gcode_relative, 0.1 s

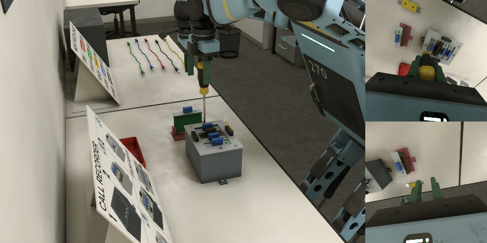R 463 -289 200, 0 0 -100, 1 -100 0, 24. L 478 -66 260, 0 1 -100, -14 99 1, 29. Base. Camera 794 965 702, -20 -85 -48, -97 25 -4

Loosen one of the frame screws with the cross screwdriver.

T2 G91 G1 X0.0 Y0.0 Z0.0 A0.0 B0.0 C0.0 S0.0
